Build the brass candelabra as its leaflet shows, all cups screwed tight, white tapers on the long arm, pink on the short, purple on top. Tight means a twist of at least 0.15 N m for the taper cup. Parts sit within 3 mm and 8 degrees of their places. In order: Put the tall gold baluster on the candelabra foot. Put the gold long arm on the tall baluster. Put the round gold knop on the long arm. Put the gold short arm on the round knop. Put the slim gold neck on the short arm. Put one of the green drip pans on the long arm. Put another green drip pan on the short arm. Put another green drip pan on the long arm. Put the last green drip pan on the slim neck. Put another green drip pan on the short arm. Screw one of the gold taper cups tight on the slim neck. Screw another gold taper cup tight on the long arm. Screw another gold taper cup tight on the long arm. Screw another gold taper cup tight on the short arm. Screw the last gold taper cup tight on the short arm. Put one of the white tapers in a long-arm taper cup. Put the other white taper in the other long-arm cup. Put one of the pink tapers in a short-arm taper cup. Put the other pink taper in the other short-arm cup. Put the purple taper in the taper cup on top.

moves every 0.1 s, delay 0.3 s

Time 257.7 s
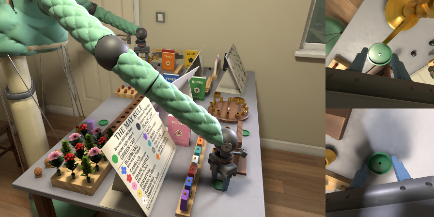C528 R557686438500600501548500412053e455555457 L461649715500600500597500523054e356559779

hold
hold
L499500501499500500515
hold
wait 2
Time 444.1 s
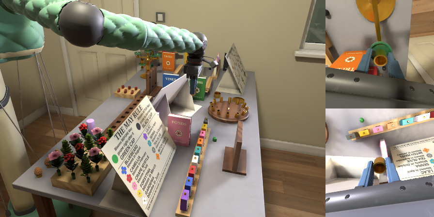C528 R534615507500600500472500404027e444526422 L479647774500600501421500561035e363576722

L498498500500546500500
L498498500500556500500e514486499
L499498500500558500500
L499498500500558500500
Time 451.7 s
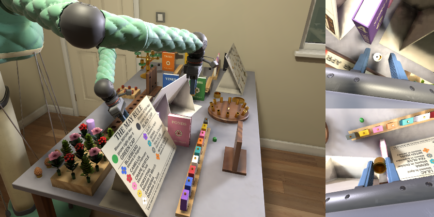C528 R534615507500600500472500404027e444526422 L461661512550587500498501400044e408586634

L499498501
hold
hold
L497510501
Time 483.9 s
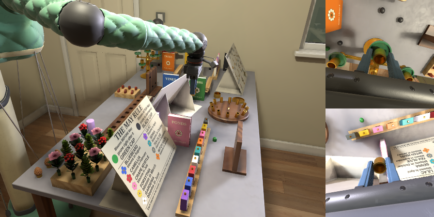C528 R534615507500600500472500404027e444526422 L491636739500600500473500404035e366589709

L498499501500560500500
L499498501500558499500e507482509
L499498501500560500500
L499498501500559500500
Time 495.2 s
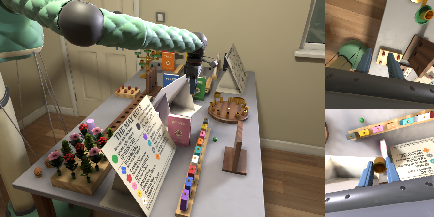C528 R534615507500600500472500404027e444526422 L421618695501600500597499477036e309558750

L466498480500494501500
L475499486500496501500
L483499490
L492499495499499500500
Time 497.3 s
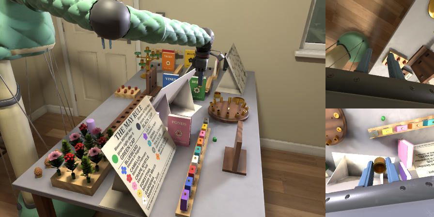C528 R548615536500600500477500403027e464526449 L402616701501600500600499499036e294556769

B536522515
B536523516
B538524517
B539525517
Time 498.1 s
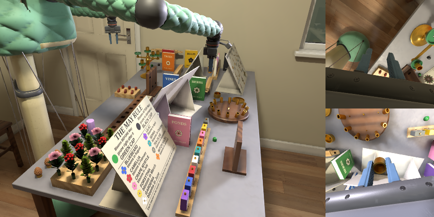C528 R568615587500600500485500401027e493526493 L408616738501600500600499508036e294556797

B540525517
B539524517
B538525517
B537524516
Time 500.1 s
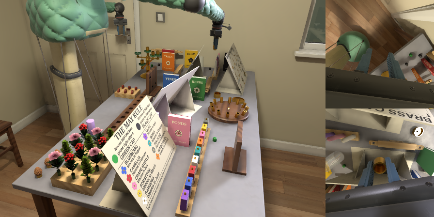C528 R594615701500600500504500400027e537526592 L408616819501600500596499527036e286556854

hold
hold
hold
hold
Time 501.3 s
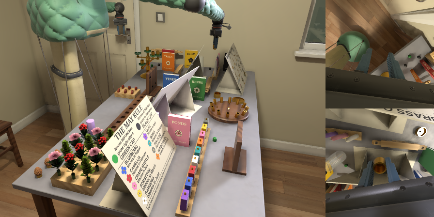C528 R594615703500600500505500400027e537526593 L408616820501600500596499527036e286556854

Re506486511
Re506487512
Re506487512
Re506487513
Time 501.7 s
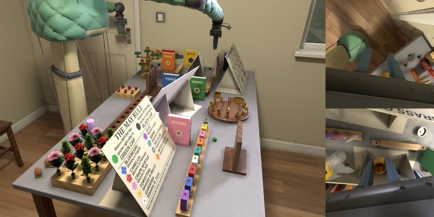C528 R594615703500600500505500400027e538521594 L408616820501600500596500527036e286556854

Re506485513
Re506485514
Re506485514
Re506485516 Le505502500
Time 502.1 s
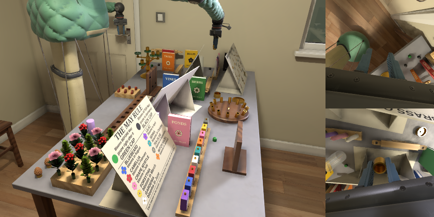C528 R594615703500600500505500400027e540515596 L408616820501600500596500527036e286556854

Re506485516 Le504504500
Re505485515
Re505483516
Re506484519
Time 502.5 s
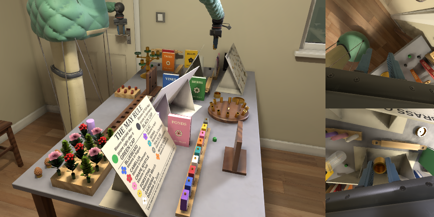C528 R594615703500600500505500400027e541508598 L408616820501600500596500527036e286556854

Re506483521
Re505481520
Re505483520
hold
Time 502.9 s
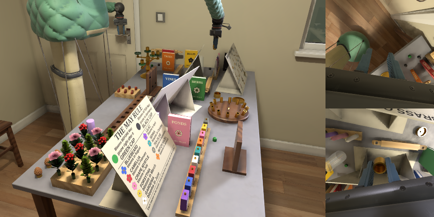C528 R594615703500600500505500400027e542499602 L408616820501600500596500527036e286556854

hold
hold
hold
hold
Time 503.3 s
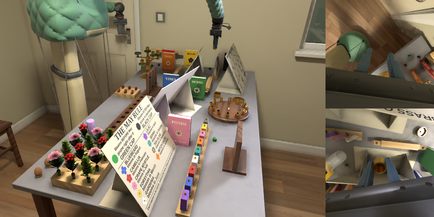C528 R594615703500600500505500400027e542494605 L408616820501600500596499527036e286556854

R487495503500497500500e502507504
R473491508500494500500e500517495
R457488513500489500500e498525488
R446485516500485500500e498528489
R440483518500481500500e499515495
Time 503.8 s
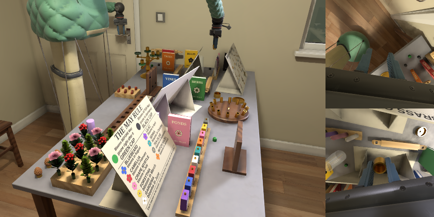C528 R593614704500600500506500400027e542495604 L408616820501600500596500527036e286556854

R437482521500479500500
R436482523500477500500
R434482523500475500500
R434483521500474501500e507492521
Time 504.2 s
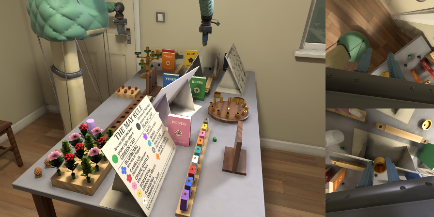C528 R570608711500600500530500405027e540504597 L408616820501600500596499527036e286557854

R434483520500473501500
R433482521500473501500
R433484521500472500500e510492536
R433483522500471500500e511488541
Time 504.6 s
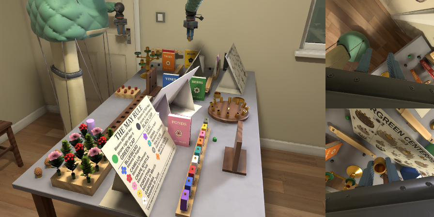C528 R543602720500600500562500421027e542501602 L408616821501600500596500527036e286556854

R434483521499471500500e511489544
R436485520499471501500e510491547
R436487520500471501500e508491553
R439488519500472501500e507491554
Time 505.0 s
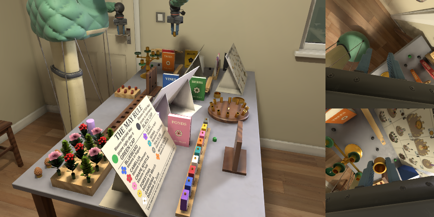C528 R516595729501600500588499452027e546497615 L408616820501600500596499527036e286556854

R437491518500472500500e505492562
R436496518500472500500e503494568
R437503520500473500500e501500572
R442511519500475501500e497507571
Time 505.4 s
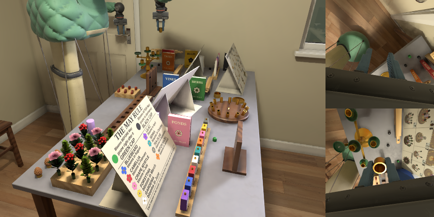C528 R490590737500600500600500492027e549493637 L408616821501600500596499527036e286556854

R447519517500477501500e494513568
R455530513500479501500e492520562
R462540510500480501500
R471547507501481500500
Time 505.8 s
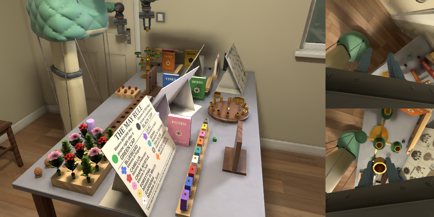C528 R467592745501600499597499526027e548493660 L408616821501600500596499527036e286556854

R479552505501482500500
R488548503501486500500
R494541501500489500500
R497529499500492500500
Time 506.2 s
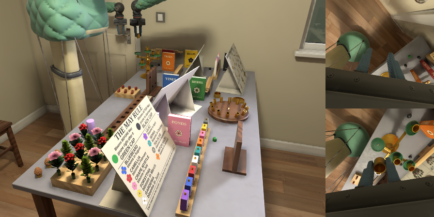C528 R450611751500600499583500556027e544507687 L408616821501600500596499527036e286556854

R498520498500495500500e497511508
R499509498501498500500e498505504
Re499501502
hold
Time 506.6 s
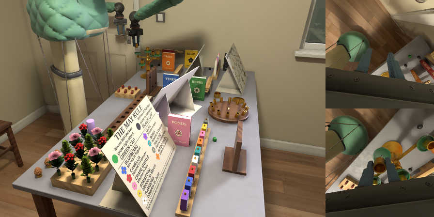C528 R447627752500600499573500568027e542516692 L408616821501600500596499527036e286556854

hold
hold
R500499499
R500500498
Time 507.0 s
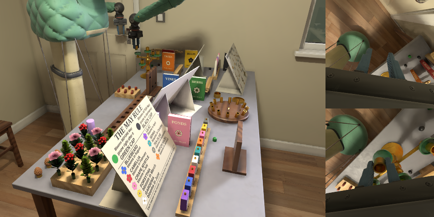C528 R447629752500600500573500569027e542516693 L408616821501600500596499527036e286557854

R501500497
hold
hold
hold
R503502498
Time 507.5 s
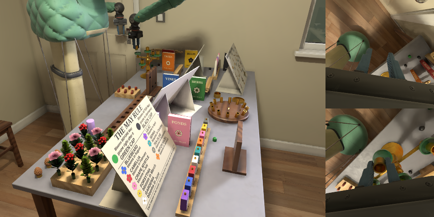C528 R447629751500600500573500568027e542516692 L408616821501600500596499527036e286557854

R507505497
R507507497
R505506497
R502504498
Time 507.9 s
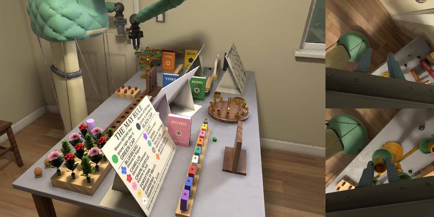C528 R448630751500600500573500568027e542516692 L408616821501600500596499527036e286557854

R500503498
hold
hold
hold
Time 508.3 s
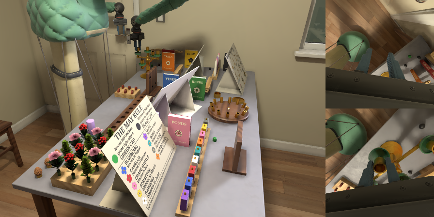C528 R450633751500600500573500569027e543518690 L408616821501600500596499527036e286557854

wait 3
R499498498
hold
hold
R500499498
hold
R499500499
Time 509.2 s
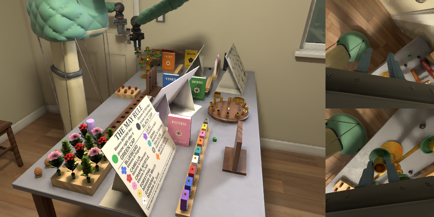C528 R450633751500600500573500568027e542518690 L408616821501600500596499527036e286557854

R499501499
R499504499
R500506499
R500505499
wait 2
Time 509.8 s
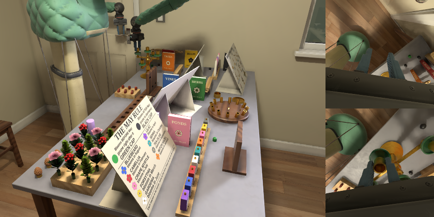C528 R449634751500600500573500568027e542519691 L408616821501600500596499527036e286557854

R500500499500524500500
R500500499500548500500
R501500498500560500500
R501500498501561500500
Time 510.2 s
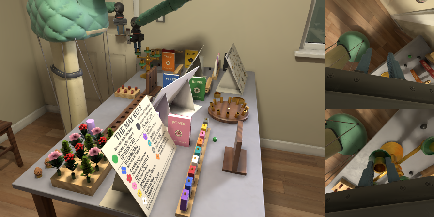C528 R449635751500600500573500568027e542520691 L408616821501600500596499527036e286557854

R501500498501560500500e500531478
R501500498500560500500
R501500498500561500500
R501500498500560500500
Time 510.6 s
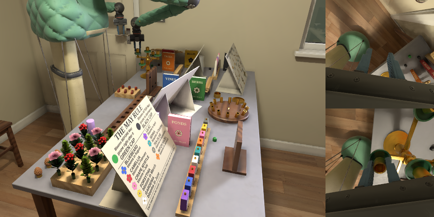C528 R449635751500600500599500488027e543536680 L408616821501600500596499527036e286557854

R501500498500561500500
R501500497500561500500
R501500497500560500500e493528483
R501500497500561500500
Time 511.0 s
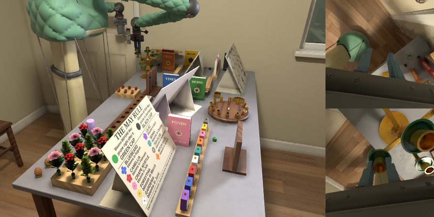C528 R450635752500600500554500416027e541549670 L408616821501600500596499527036e286557854

R501500497500560500500
R501500497500560499500
R500500497500561500500
R500500497500561500500e487529487
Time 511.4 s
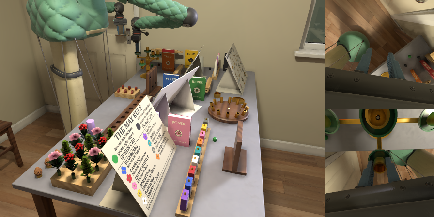C528 R450635751500600500471500404027e538562663 L408616821501600500596499527036e286557854

R500500497500561500500
R499500498500561500500
R499500498500561500500
R499500497500561500500e481530488
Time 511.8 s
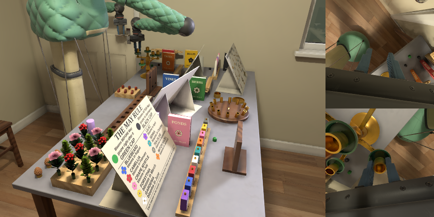C528 R450635751500600500408500461027e533574656 L408616821501600500596499527036e287557854

R499500497500561500500
R499500498500560500500
R500500498500560500500
R500500498500561500500e475531489
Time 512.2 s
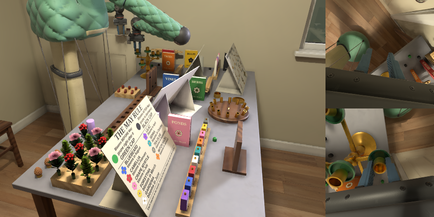C528 R450635751500600500407500536027e527584651 L408616821501600500596499527036e286557854

R500500498500561500500
R500501498500557501500
R500501498500537501500
R500501498500515500500
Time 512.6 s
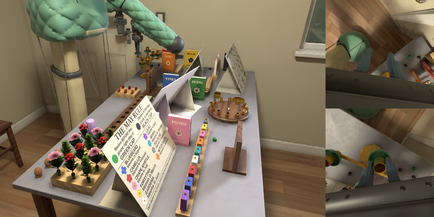C528 R450635750501600500467500594027e517597646 L408616821501600500596499527036e286557854

hold
hold
R500499499500500500500
hold
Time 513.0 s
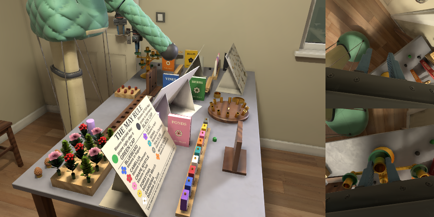C528 R450635751500600500521500598027e509605643 L408616821501600500596499527036e287557854

hold
hold
R500499499500500500500
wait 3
R500499499500496500514
R500500498500476500508
R500500498500455500500
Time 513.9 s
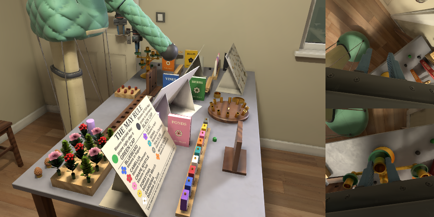C528 R450635751500600500522500598027e509606643 L408616821501600500596499527036e287557854

R501499499500444500500
R501499499500441500500
R501499498500439500500
R500498498500439501500e525466515
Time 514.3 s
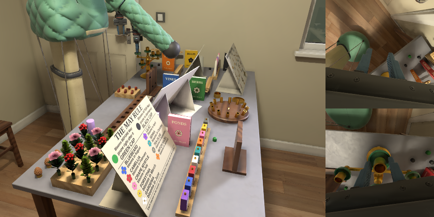C528 R450636750500600500489500599035e514600645 L408616821501600500596499527036e287557854

R499498498500441501500
R500499498500439500500
R500499498500439500500
R500498499500440500500
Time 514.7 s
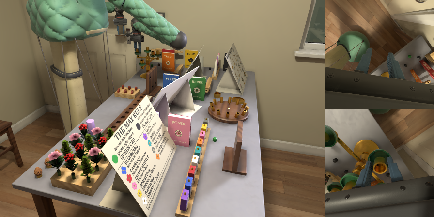C528 R450636751500600500412500547035e527584652 L408616821501600500596499527036e286556854

R500498499500440501500e516468518
R500499498500439501500
R500499498500439500500
R499499498500440500500
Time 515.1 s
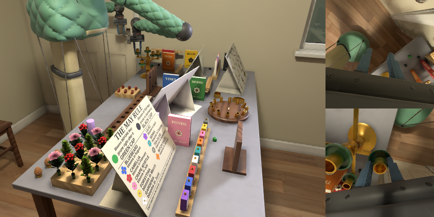C528 R450636751501600500407501463035e534572658 L408616821501600500596499527036e286556854

R500498499500441500500e511468519
R500498499500440500500
R500498499499439500500
R499499498499439500500
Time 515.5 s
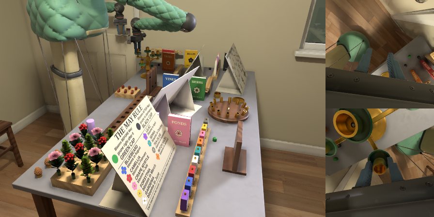C528 R450636751500600501469501405035e539559665 L408616821501600500596499527036e286556854

R500498498500440500500
R500498498500439501500e505466521
R500498499500439500500
R500499499500440500500
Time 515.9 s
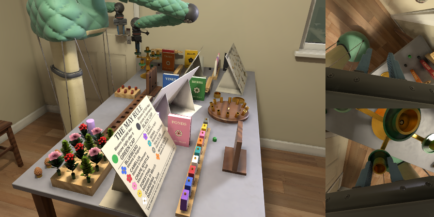C528 R450636751500600500543500410035e541550671 L408616821501600500596499527036e286556854

R499499498499440500500
R500499499499442500500
R500499499500462500500
R500499499500484500500
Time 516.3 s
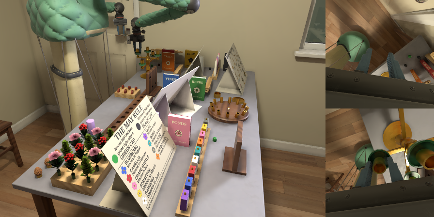C528 R449636751500600500599500487035e543533681 L408616821501600500596499527036e286556854

hold
R500499498500500500500
hold
R500499498500503500482
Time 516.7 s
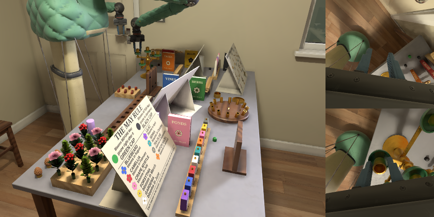C528 R449636751500600500595500531035e543528685 L408616821501600500596499527036e286556854

R499499499500522500500e500510495
R499499499500545500500
R500499498500558500500
R500499498501561500500
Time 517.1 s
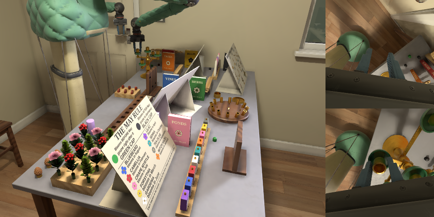C528 R450636751500600500595500530035e543528685 L408616821501600500596499527036e286556854

R501499498501561500500
R501499498500560500500e496529482
R500499498500561500500
R500499499500561500500
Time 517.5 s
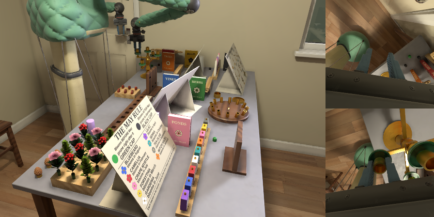C528 R449636751500600500586500448027e542543675 L408616821501600500596499527036e286556854

R500499498500562500500
R500499498500562500500
R500499498500561500500e491528484
R500499498500560500500
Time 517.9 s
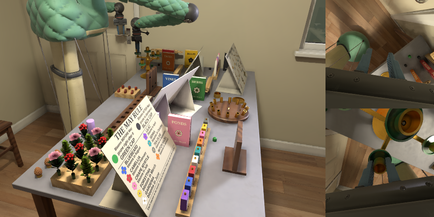C528 R450636751500600500526500403027e541553669 L408616821501600500596499527036e286557854

R500499498500561500500
R500499498500562500500
R500499498500560500500e486528487
R500499498500562500500
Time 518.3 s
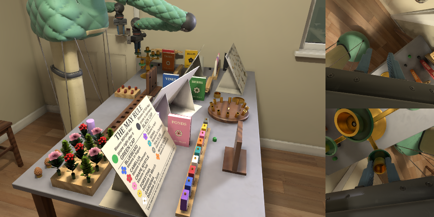C528 R450636751500600500433500426027e535569659 L408616821501600500596499527036e286556854

R500499498500561500500
R500499498500560500500
R500499498500562500500e481529488
R501498498500561500500
